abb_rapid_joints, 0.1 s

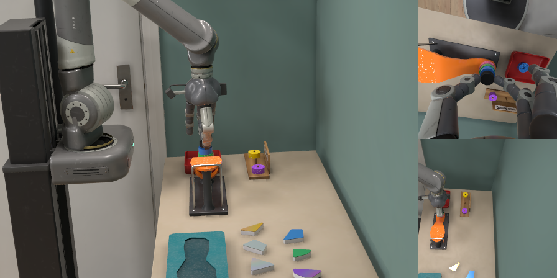R joints 17 -8 15 136 -14 60 -118, 378 -6 140, 0 0 -100, -14 99 0, 28, tips 0 -27 175, 30 94 176, 0 24 178, -30 95 176. Torso joints 656. Camera 374 -1842 755, 1 95 -32, 100 -2 -4
MoveAbsJ [16.8,-8.2,14.8,136.4,-13.7,60.3,-117.9], vmax, fine, tool0;
g_MoveTo 27.7;
Set_thumb [0.0,-26.7,175.3];
Set_index [30.3,94.2,175.9];
Set_middle [0.0,24.3,177.9];
Set_ring [-30.3,94.6,176.2];
Set_torso [656.3];

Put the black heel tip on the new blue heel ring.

MoveAbsJ [17.4,-8.2,15.3,136.4,-13.6,60.3,-110.5], vmax, fine, tool0;
g_MoveTo 12.8;
Set_thumb [0.0,-21.6,173.7];
Set_index [30.3,94.3,175.8];
Set_middle [0.0,15.2,174.9];
Set_ring [-30.3,94.9,176.5];
